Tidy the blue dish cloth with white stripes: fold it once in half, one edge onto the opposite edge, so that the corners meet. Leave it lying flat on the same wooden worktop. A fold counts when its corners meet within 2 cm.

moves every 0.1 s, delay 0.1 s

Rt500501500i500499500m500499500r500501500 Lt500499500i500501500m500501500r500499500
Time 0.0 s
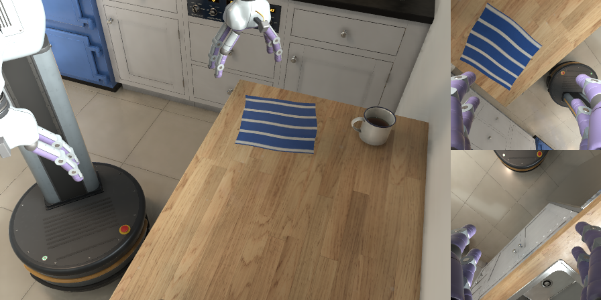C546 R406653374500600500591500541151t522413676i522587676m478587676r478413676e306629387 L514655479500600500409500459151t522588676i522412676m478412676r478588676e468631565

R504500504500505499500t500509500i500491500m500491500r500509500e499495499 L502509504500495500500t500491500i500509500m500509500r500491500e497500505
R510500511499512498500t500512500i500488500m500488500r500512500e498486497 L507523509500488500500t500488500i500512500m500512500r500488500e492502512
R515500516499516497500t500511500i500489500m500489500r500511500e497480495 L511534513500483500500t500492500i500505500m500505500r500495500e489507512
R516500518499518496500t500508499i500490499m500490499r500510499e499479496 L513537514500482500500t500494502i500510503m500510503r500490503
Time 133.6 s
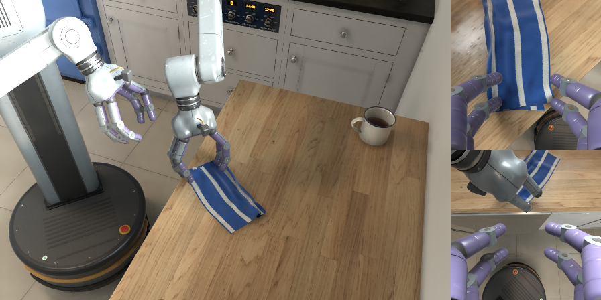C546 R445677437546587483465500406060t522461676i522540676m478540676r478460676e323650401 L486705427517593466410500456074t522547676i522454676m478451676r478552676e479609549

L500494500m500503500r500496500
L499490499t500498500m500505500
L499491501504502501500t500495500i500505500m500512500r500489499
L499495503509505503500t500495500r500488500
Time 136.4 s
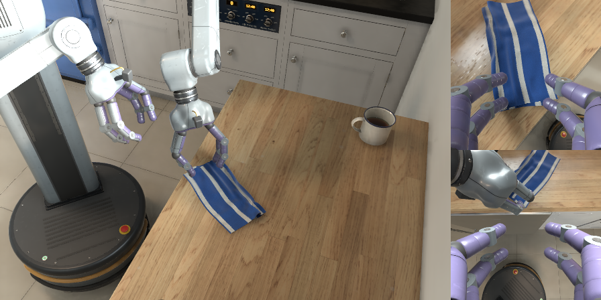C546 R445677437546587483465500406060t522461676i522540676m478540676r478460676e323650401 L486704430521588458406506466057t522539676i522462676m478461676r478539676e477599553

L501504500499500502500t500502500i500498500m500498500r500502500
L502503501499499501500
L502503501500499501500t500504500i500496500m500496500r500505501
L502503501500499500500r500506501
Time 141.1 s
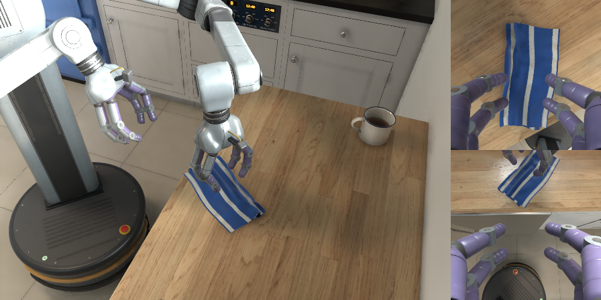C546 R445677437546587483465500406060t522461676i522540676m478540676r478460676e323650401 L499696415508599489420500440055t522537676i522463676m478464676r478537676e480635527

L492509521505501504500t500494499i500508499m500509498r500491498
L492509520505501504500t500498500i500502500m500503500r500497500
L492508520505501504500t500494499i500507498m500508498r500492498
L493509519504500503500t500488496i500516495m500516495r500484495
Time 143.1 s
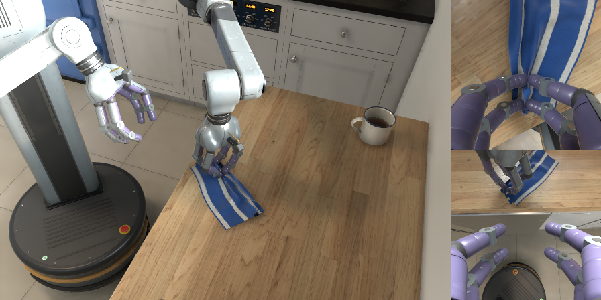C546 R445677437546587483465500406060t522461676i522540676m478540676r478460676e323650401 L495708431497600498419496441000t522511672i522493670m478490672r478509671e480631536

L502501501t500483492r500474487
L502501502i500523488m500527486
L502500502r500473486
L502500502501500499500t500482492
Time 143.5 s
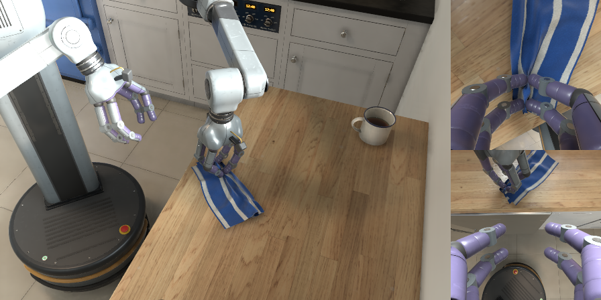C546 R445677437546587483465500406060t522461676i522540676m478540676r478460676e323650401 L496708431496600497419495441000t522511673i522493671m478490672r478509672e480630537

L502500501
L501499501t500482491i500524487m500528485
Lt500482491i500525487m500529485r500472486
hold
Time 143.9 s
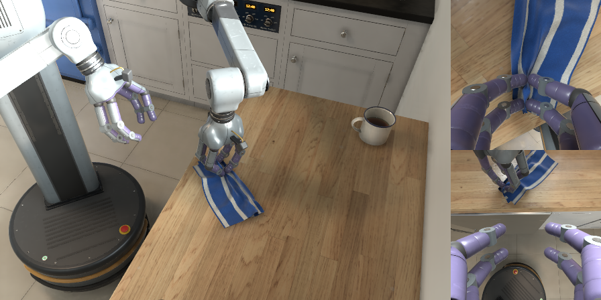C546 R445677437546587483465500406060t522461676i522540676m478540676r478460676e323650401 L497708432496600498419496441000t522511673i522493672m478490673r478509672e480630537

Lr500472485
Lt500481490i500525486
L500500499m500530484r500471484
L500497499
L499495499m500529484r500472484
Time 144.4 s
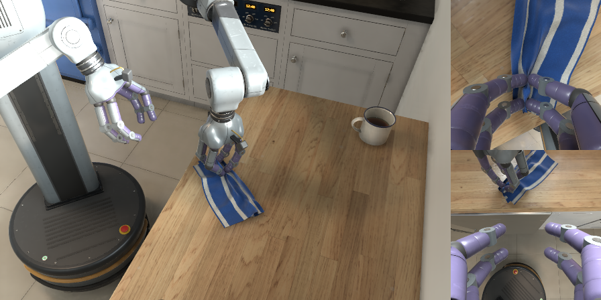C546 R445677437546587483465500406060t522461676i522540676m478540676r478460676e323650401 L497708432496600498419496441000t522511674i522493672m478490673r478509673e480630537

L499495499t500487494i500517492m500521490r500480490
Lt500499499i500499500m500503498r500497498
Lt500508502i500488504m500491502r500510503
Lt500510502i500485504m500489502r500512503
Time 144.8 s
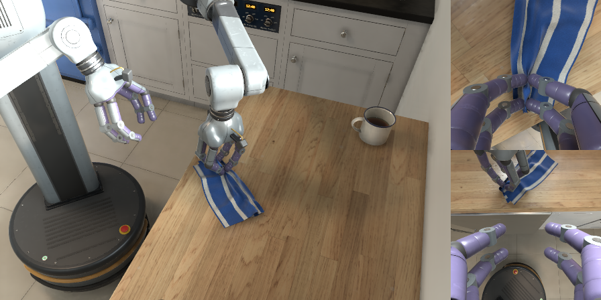C546 R445677437546587483465500406060t522461676i522540676m478540676r478460676e323650401 L497706432496600498419496441000t522512674i522493672m478490674r478509673e480629537

Li500486504m500488503r500513503
L499500500t500504501i500494501m500494501r500506501
Lm500499500
Lt500504500i500496500m500496500r500504500
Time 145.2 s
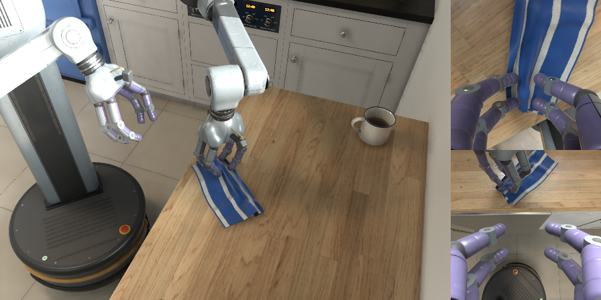C546 R445677437546587483465500406060t522461676i522540676m478540676r478460676e323650401 L497706432496600498419496441023t522521676i522479676m478478676r478522676e480629537

L500496500t500508500i500491500m500492500r500508500
L500491500t500504500i500496500m500496500r500503500
L499487500t500509500i500490500m500491500r500509500
L498487500t500507500m500492500r500508500
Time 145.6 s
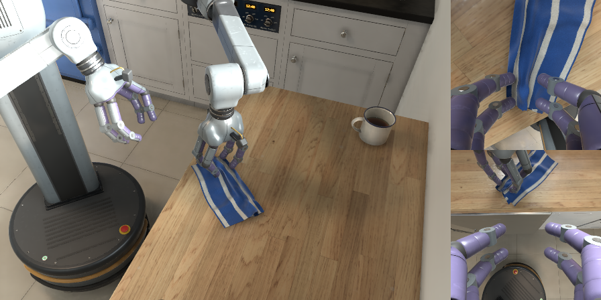C546 R445677437546587483465500406060t522461676i522540676m478540676r478460676e323650401 L497704432496600498419496441035t522527676i522473676m478473676r478527676e480629537

L499492499t500507500i500493500
hold
hold
hold
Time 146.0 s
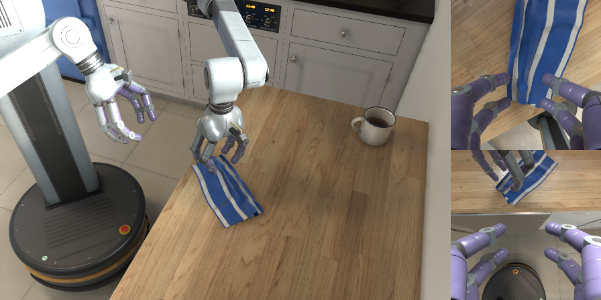C546 R445677437546587483465500406060t522461676i522540676m478540676r478460676e323650401 L497701431497600498419496441049t522534676i522466676m478466676r478534676e480628537

hold
hold
L499499501
L499498501
hold
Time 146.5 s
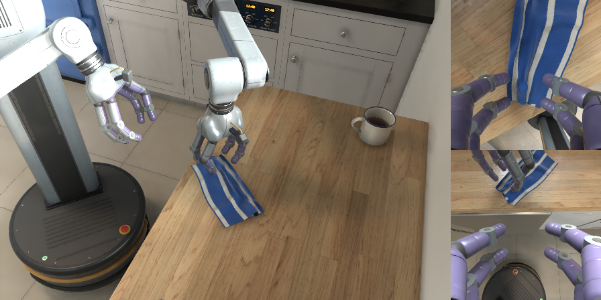C546 R445677437546587483465500406060t522461676i522540676m478540676r478460676e323650401 L496701432496600498419496441050t522535676i522465676m478465676r478535676e480628537

hold
hold
L497499502495504496500
L494499504491509493500
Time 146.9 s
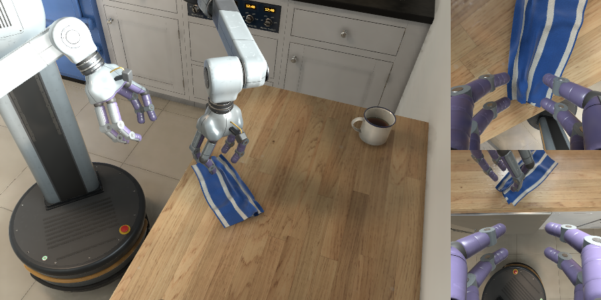C546 R445677437546587483465500406060t522461676i522540676m478540676r478460676e323650401 L496701432497600497419496442050t522535676i522465676m478465676r478535676e480627538

L493498505490511492500
L493498505489511493500
L493498504489511493500
L493499504489510493500
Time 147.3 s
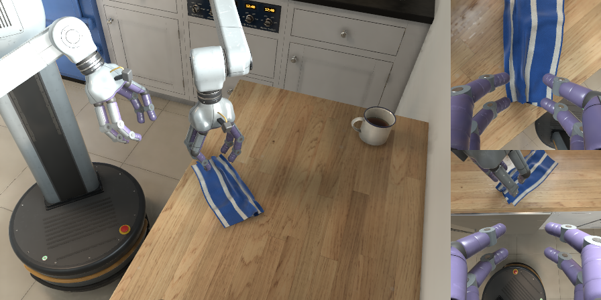C546 R445677437546587483465500406060t522461676i522540676m478540676r478460676e323650401 L494700433507598481410498456050t522535676i522465676m478465676r478535676e480613547

L494499504489510493500
L494499505489511493500
L494499505489511493500
L494499505489511493500
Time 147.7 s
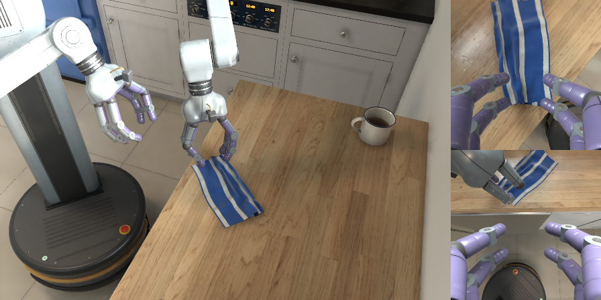C546 R445677437546587483465500406060t522461676i522540676m478540676r478460676e323650401 L491699434514592464404503471050t522535676i522465676m478465676r478535676e477595553

L494499505489510493500
L494500505490509492500
L494504503495506491500
L496506501499503491500
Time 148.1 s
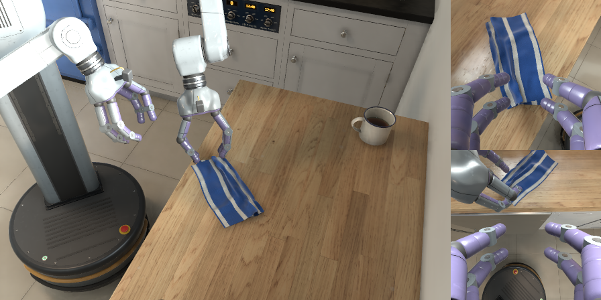C546 R445677437546587483465500406060t522461676i522540676m478540676r478460676e323650401 L489699436518584449402512484050t522535676i522465676m478465676r478535676e472583556

L498504499500501494500
hold
L500500500
L500500500501499500500
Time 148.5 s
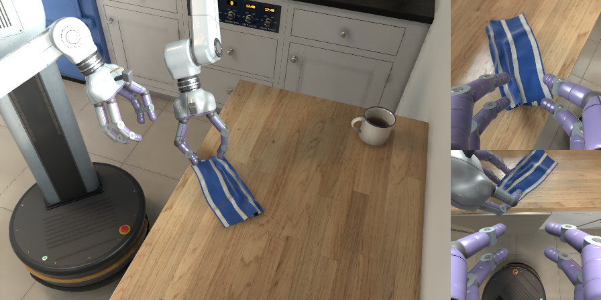C546 R445677437546587483465500406060t522461676i522540676m478540676r478460676e323650401 L488701435523582448403519486050t522535676i522465676m478465676r478535676e473584556

hold
hold
L501502501500501502500t500497500i500503500m500503500r500497500
L503505501499502504500t500496499i500506498m500506498r500493498
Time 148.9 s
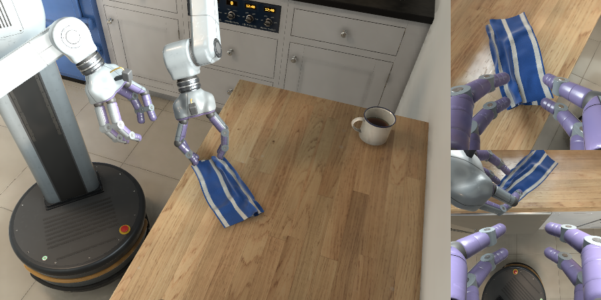C546 R445677437546587483465500406060t522461676i522540676m478540676r478460676e323650401 L488701435523583449403518485050t522535676i522465676m478465676r478535676e473585556

L504507501499501505500t500498500i500502500m500502500r500498500
L503508501499500506500
L502507501499500506500m500499501r500502501
L501506500499500506500
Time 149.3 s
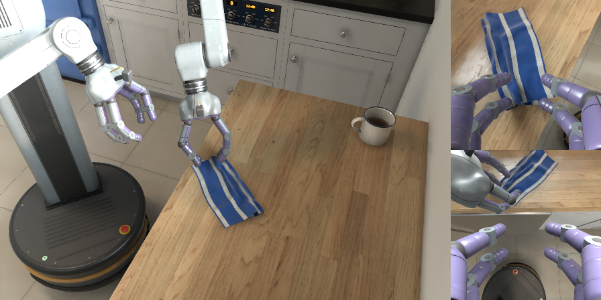C546 R445677437546587483465500406060t522461676i522540676m478540676r478460676e323650401 L490704436516584448401510486045t522532676i522468676m478468676r478532676e473585555

L501504500499500504500
L502503500499500503500t500502500i500498500m500498500r500503500
Lr500504501
L502503501500499501500t500504500i500496500m500496500r500507501
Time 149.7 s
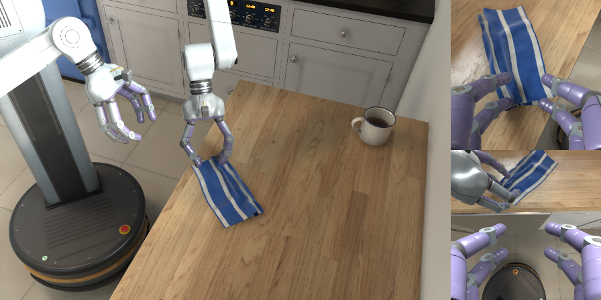C546 R445677437546587483465500406060t522461676i522540676m478540676r478460676e323650401 L490705436511584447401504486047t522533676i522467676m478467676r478532675e473586556

L502502501500498500500r500507501
L503502501500498499500t500503500i500496500m500496500r500509501
L502502501500498500500t500503500i500497500m500496500r500510501
L502502501500498500500t500504500i500496500m500496500r500511501
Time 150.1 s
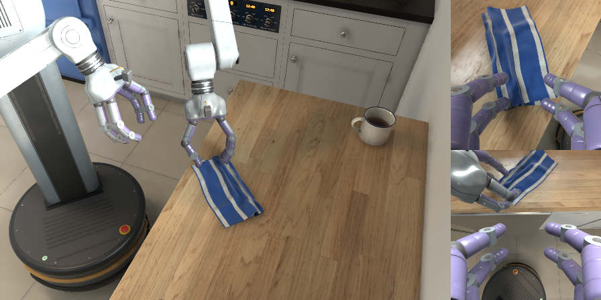C546 R445677437546587483465500406060t522461676i522540676m478540676r478460676e323651401 L491705436512584447401503484054t522537676i522463676m478463676r478536675e473586556

L502502501500498500500t500504500i500496500m500496500r500512501
L502502501t500503500i500496500m500496500r500512501
L502502501500499500500t500504500i500496500m500495500r500513501
L501502501500498500500r500512501
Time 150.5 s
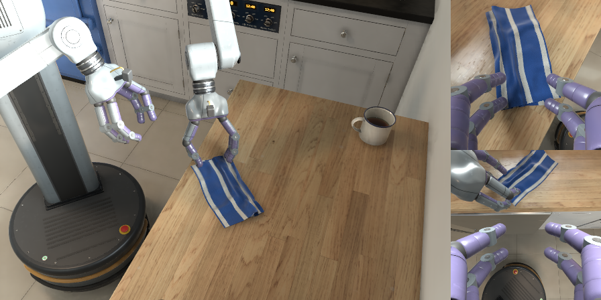C546 R445677437546587483465500406060t522461676i522540676m478540676r478460676e323651401 L493705437512584447402503481063t522541676i522459676m478459676r478542675e473586556

L500502501m500498500
hold
Li500499500r500506501
Lr500505501
L499502501501500498500r500504501e501496496
L497501501502500494500e501488490
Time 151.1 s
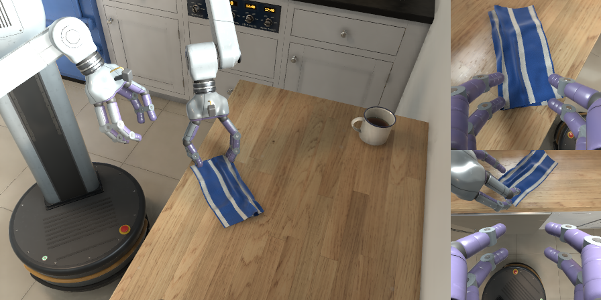C546 R445677437546587483465500406060t522461676i522540676m478540676r478460676e323650401 L493705437513584447402502480068t522544676i522457676m478457676r478547676e473586556

L496499500502500490500r500502501
L497495500502500491500
L499492501502500493500t500497500i500503500m500503500r500501501e498492498
L498491499501502495500t500496500i500504500r500496500
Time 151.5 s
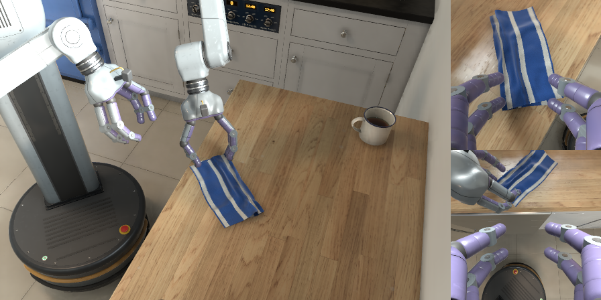C546 R445677437546587483465500406060t522461676i522540676m478540676r478460676e323651401 L492703437521583449403512480068t522544676i522457676m478457676r478548676e473581553

L495493499501503496500t500495500i500505500m500505500r500493499
L493496498500505497500t500495500i500505500m500505500r500488499
L493498498500506497500t500495500i500505500m500507500r500488500
L493500498500507498500t500495500i500505500r500488500
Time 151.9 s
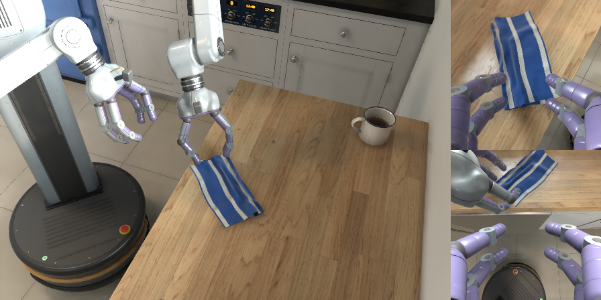C546 R445677437546587483465500406060t522461676i522540676m478540676r478460676e323650401 L491700436524582448403519485058t522539676i522461676m478461676r478542676e472579553

L493501498500508498500t500493500i500507500m500507500r500494500
L494501499500509498500t500495500r500495500
L493501499500509498500t500495500i500505500m500505500r500495500
L494500499500508499500t500495500i500505500m500505500r500495500
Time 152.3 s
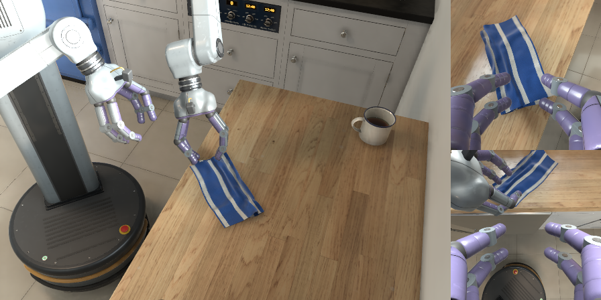C546 R445677437546587483465500406060t522461676i522540676m478540676r478460676e323650401 L488701436520582446403522496044t522531676i522468676m478468676r478532676e472578552

L496500500500507499500t500495500i500505500m500505500r500495500
L499500500t500499499i500502499m500503499r500498499
L499501500500501500500t500493498i500511497m500511497r500488497
Lt500498499i500503499m500503499r500498499
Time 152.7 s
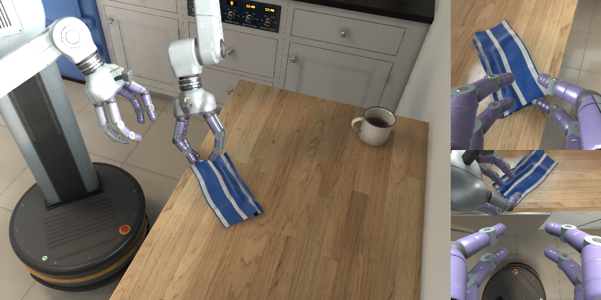C546 R445677437546587483465500406060t522461676i522540676m478540676r478460676e323650401 L486701435517581444403524506034t522526676i522473676m478473676r478526676e472575550

Lt500493499i500509498m500509498r500491498
Lt500502502i500497502m500496502r500504502
Lr500504502
Lt500505501i500494502m500493502r500507502
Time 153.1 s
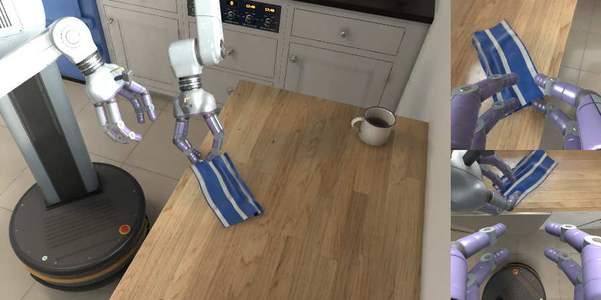C546 R445677437546587483465500406060t522461676i522540676m478540676r478460676e323651401 L486701435517581444403524506022t522521675i522480674m478480674r478519674e472576550

Lt500503500
Li500497500r500503500
hold
Li500499500
L499501499500499503500
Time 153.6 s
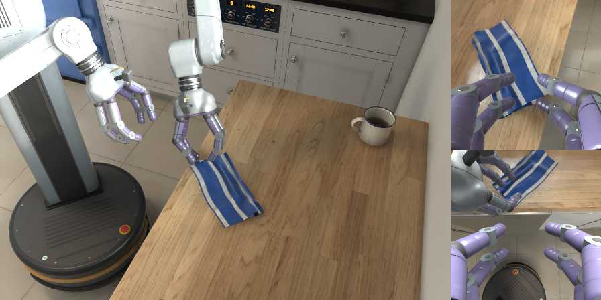C546 R445677437546587483465500406060t522461676i522540676m478540676r478460676e323651401 L486701435517581444403524506034t522526676i522473676m478474676r478527676e472576550

L497502499501498507500
L498504499501498508500
L501506499500499506500
L502506500499500505500
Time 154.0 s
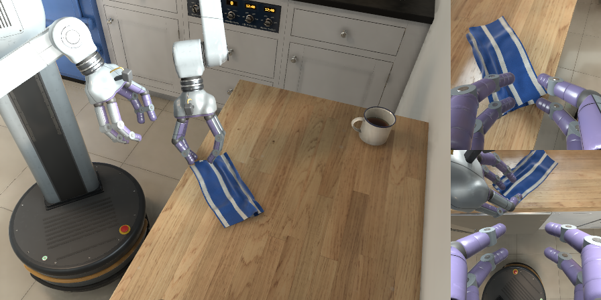C546 R445677437546587483465500406060t522461676i522540676m478540676r478460676e323650401 L485702435511583446401516504034t522526676i522473676m478473676r478527676e473577550

L501505500499500505500
L501504499500500505500
L500504500500500504500
L500503500500500503500
